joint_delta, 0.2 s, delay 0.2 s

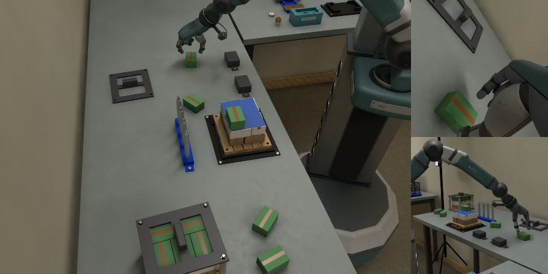R joints 95 38 90 12 -26, -3 -659 56, -27 -7 -96, 26 -97 0, 34, tips 15 13 125, 15 80 125, 6 44 74. Torso joints 523. Base. Camera 1054 -329 769, -67 -18 -72, -25 97 -1

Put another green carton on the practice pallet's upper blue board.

R500528504468500491t500506500i500495500m499500500 B500500500
